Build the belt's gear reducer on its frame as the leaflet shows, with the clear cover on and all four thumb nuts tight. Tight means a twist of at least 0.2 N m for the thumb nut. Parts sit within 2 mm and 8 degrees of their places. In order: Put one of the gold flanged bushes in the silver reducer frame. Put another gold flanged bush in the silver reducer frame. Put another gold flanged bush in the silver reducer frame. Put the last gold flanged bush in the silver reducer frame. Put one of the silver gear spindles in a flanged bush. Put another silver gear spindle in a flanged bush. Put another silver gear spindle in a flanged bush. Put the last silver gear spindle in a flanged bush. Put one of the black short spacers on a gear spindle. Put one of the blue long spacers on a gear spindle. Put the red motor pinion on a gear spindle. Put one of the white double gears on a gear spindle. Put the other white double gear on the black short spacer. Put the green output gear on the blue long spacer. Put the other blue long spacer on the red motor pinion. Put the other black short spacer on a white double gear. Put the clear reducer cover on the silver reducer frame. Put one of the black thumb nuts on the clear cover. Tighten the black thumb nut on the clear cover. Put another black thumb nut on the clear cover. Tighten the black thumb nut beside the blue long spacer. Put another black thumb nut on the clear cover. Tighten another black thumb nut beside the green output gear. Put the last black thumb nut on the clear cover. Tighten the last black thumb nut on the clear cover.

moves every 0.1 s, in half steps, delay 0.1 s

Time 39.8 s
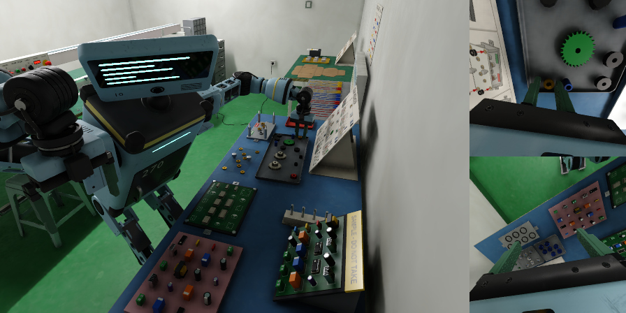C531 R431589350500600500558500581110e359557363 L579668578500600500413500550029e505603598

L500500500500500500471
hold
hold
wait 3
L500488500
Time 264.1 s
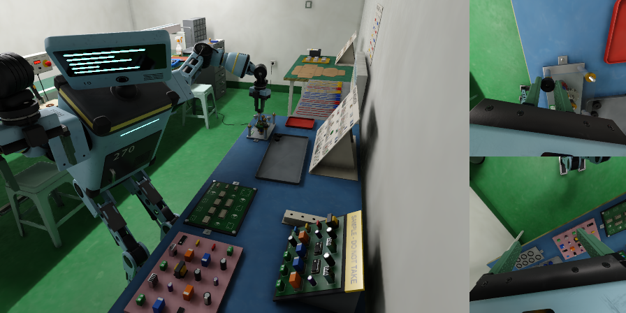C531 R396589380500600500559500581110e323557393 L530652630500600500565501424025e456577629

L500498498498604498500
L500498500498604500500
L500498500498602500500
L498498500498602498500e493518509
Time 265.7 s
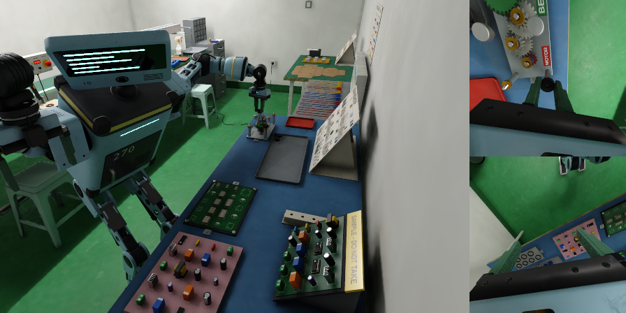C531 R396589380500600500559500581110e323557393 L530652630500600500427500568025e453587633

L502498500500574500500
L502498500500544500500
L502498500500520500500
hold
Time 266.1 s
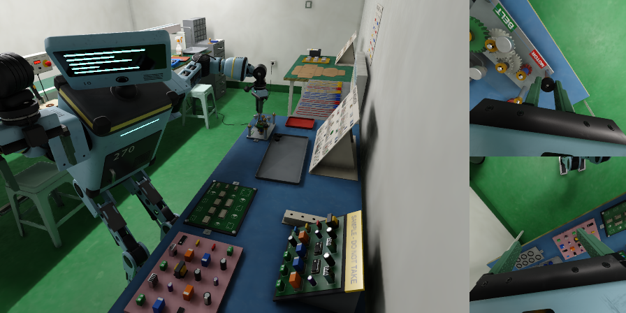C531 R396589380500600500559500581110e323557393 L530652630500600500467500594025e453588633

hold
L502498500500486500515
L502498500500468500510
L500498500500438500500
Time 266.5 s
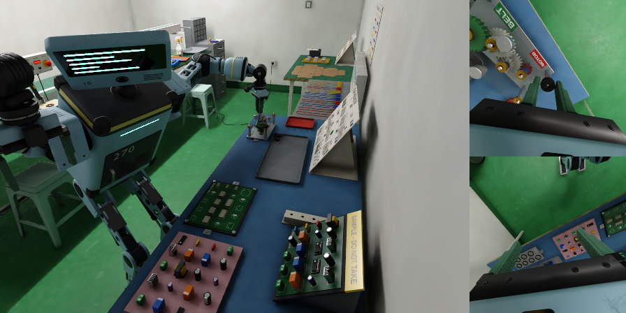C531 R396589380500600500559500581110e323557393 L530652630500600500457500590035e453588633

L500500500500410500500e500498500
L500500500500398500500
L500502500500398500500
L500502500500398500500
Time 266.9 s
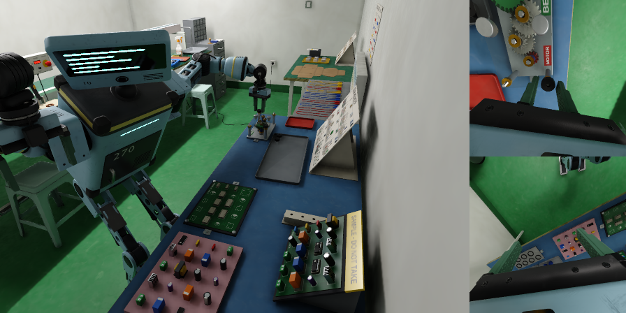C531 R396589380500600500559500581110e323557393 L530652630500600500408500539035e454586633

L500500500500398500500e502494498
L500498500500398500500
L500500500500396500500
L500500500500396500500
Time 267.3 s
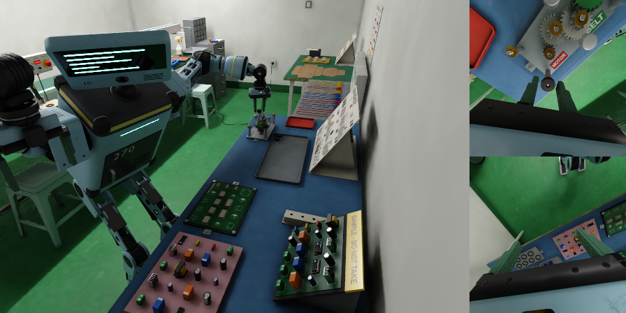C531 R396589380500600500559500581110e323557393 L530652630500600500407500463035e454584632

L500500500500398500500e502492498
L500500500500398500500
L500500500500398500500
L500500500500396500500e502490496
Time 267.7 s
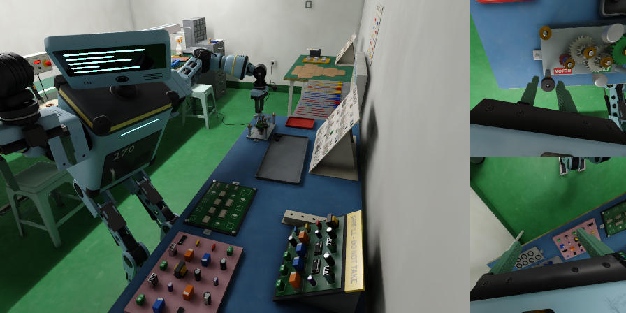C531 R396589380500600500559500581110e323557393 L530652630500600500460500408035e454581631

L500500500500398500500
L500500500500398502500
L500500500500396502500
L500500500500396500500e502490496
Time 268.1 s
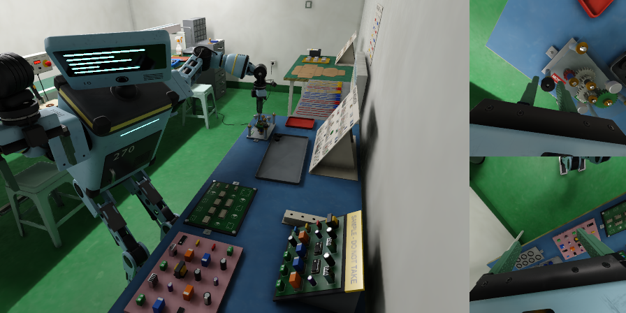C531 R396589380500600500559500581110e323557393 L530652630500600500536500407035e455578630

L498500500500398500500
L498500500500398500500
L500500500502398500500
L500500498500398502500e505484491
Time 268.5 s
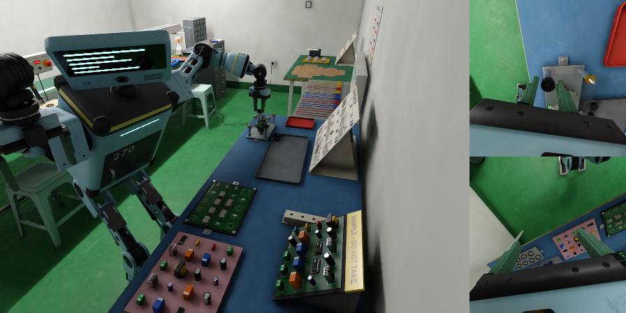C531 R396589380500600500559500581110e323557393 L530652630500600500591500459035e456575628

L500500500500398500500
L500500500500398500500
L500500500500396502500
L500500500500396502500e509484487
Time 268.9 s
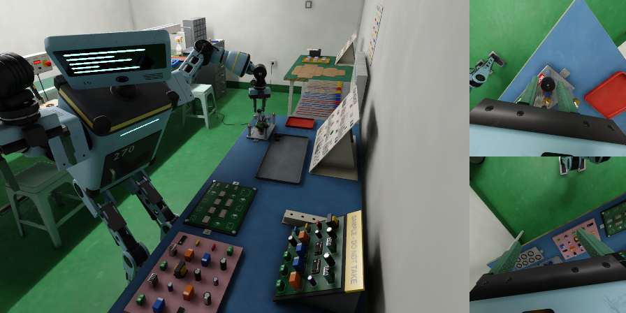C531 R396589380500600500559500581110e323557393 L530652630500600500594500535035e458570625

L500500500500398500500
L500500500500398500500
L500500500500402500500
L500500500500428500500e507486489
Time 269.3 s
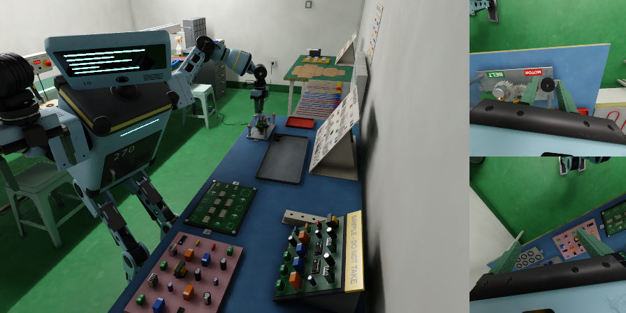C531 R396589380500600500559500581110e323557393 L530652630500600500543500590035e460566622

L500500500500460502484
L500500502500492500500
L500500500500524500500
L500500500500560500500
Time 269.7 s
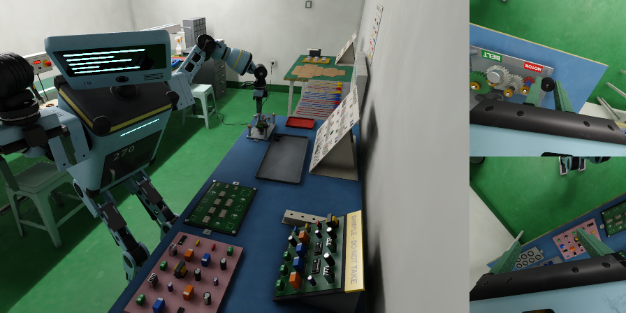C531 R396589380500600500559500581110e323557393 L530652630500600500535500594025e460565621

L500500500500590500500e488524519
L500500500500602498500
L500500500500602498490
L500500500500602500500
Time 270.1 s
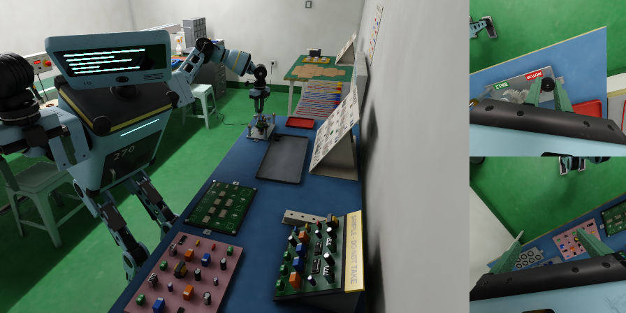C531 R396589380500600500559500581110e323557393 L530652630500600500588500548025e458570625

L500500500500604500500e492524515
L500500500500604500500
L500500500498602500500
L500500500498602500500
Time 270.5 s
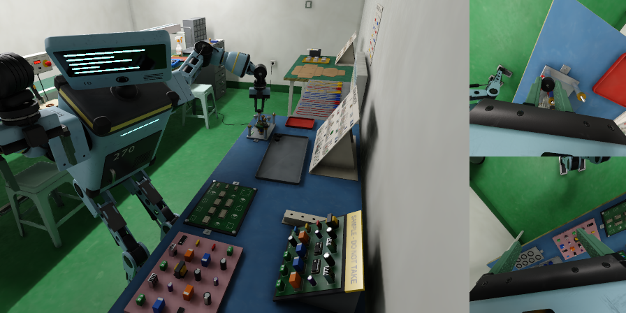C531 R396589380500600500559500581110e323557393 L530652630500600500596500472024e456575628

L500500500500602498500e493518511
L500500500500602498500
L500500500498604498500
L500500500498602500500e495520509
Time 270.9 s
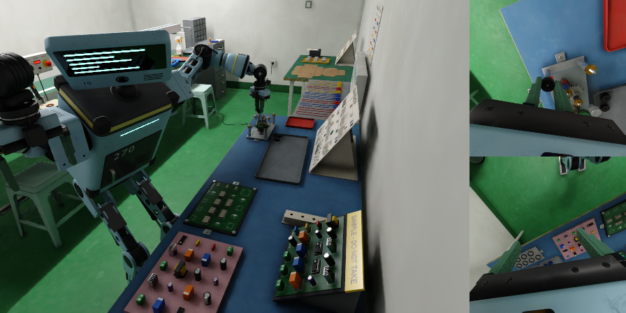C531 R396589380500600500559500581110e323557393 L530652630500600500549500413024e455578630

L500500500500602500500
L500500500500604500500
L500500500498604500500
L500500500498602500500e495516507
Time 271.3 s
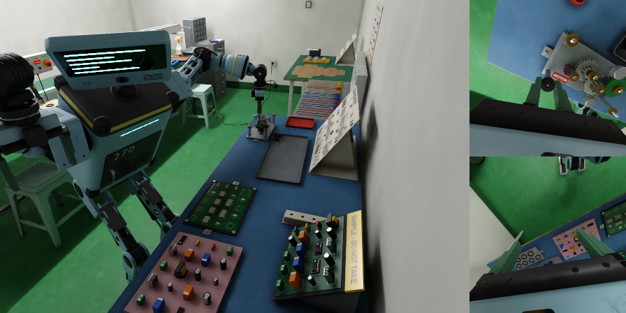C531 R396589380500600500559500581110e323557393 L530652630500600501473500404024e455581631

L500500500498602500500
L500500500498602500500
L500500500498602500500e496512504
L500500500498604500500
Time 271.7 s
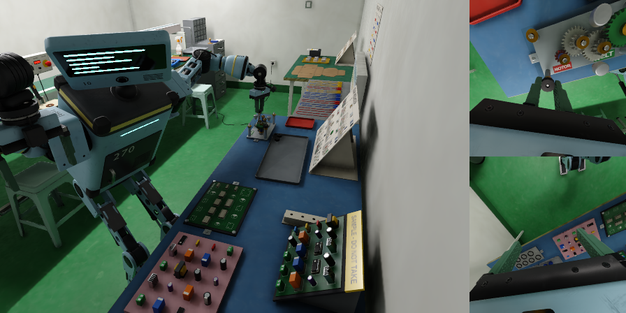C531 R396589380500600500559500581110e323557393 L530652630500600500413500450024e454584632

L500500500498604500500
L500500500500602500500e498514504
L500500500500602500500
L500500500500604500500
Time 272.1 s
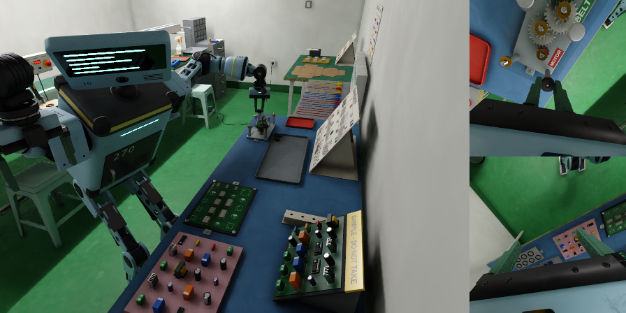C531 R396589380500600500559500581110e323557393 L530652630500600500403500525024e454587633

L500500500500604500500
L500500500498602500500e498514504
L502500500498598500500
L502498500500574500500
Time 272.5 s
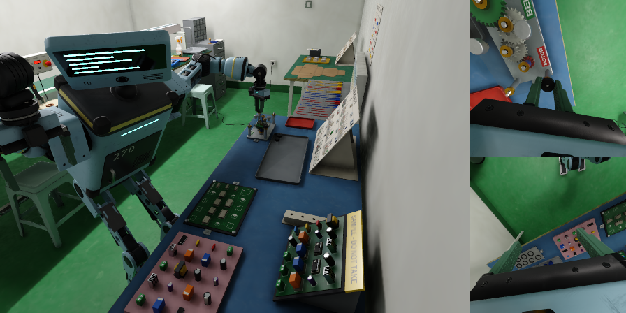C531 R396588380500600500559500581110e323557393 L530652630500600500448500586024e453589633

L502498500500544498500
L502498500500520498500
hold
hold
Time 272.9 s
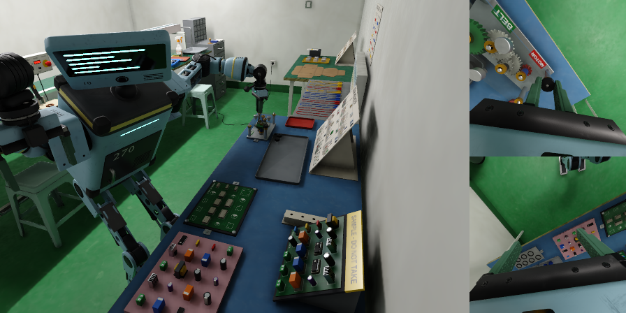C531 R396589380500600500559500581110e323557393 L530652630500600500467500594024e453589633

L502498500500486500514
L502498500498468500512
L500500500500440500500e498500500
L498502500500416500500
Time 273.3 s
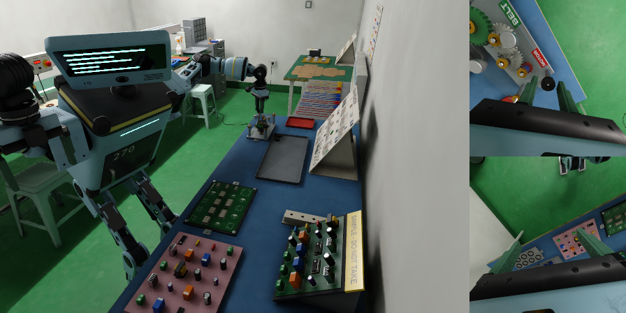C531 R396589380500600500559500581110e323557393 L530652630500600500445500583036e454588633

L500500500500404500500
L500500500500402500500
L500500500500402500500e502492498
L500500500500402500500
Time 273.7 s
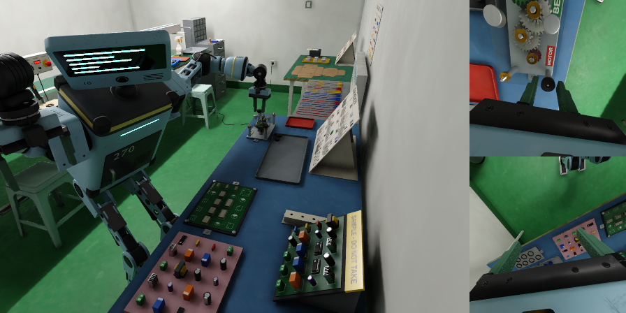C531 R396589380500600500559500581110e323557393 L530652630500600500403500525036e454586633

L500500500500402500500e500492498
L500500500500402500500
L500500500500402500500e502494498
L500500500500402502500
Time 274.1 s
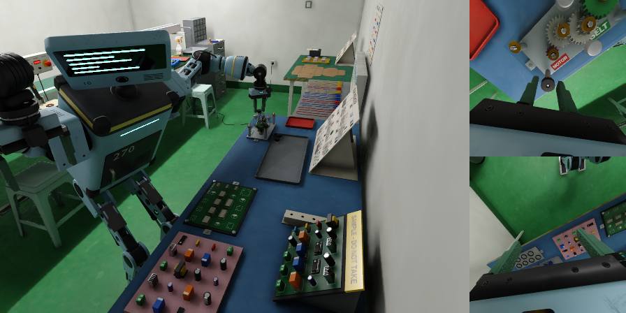C531 R396589380500600500559500581110e323557393 L530652630500600500412500453036e454584632

L500500500500402502500
L500500500502402500500
L500500500502402500500e500492498
L500500500500408500500
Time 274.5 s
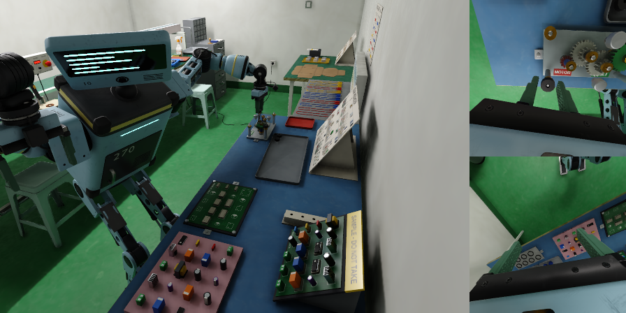C531 R396588380500600500559500581110e323557393 L530652630500600500467500405036e455582631

L500500500500430500500
L500500500500458500464
L500500500500494500500
L500500500500524500500
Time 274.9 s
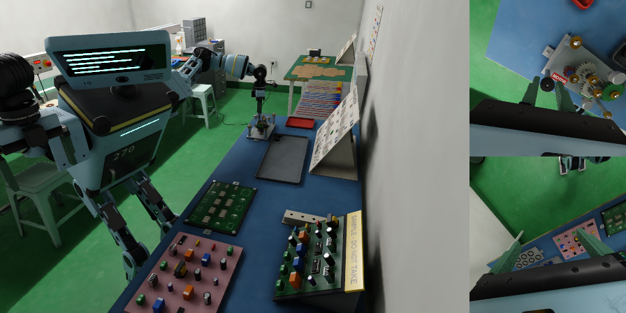C531 R396589380500600500559500581110e323557393 L530652630500600500500500400026e455581631

L500500500500556500500
L500500500500580500500
L500500500500590500500e497516506
L500500500500592500500
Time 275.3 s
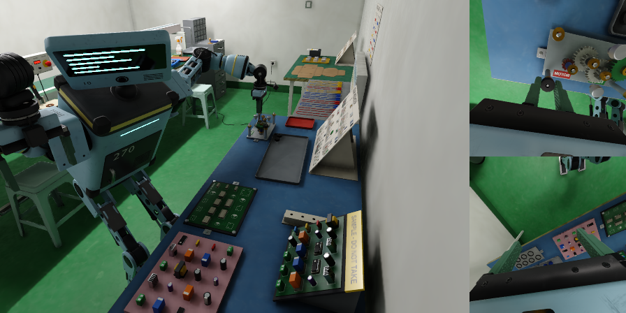C531 R396589380500600500559500581110e323557393 L530652630500600500449500414026e454583632

L500500500500592500500
L500500500498590500500
L500500500498586500500e496512504
L500500500498580500500
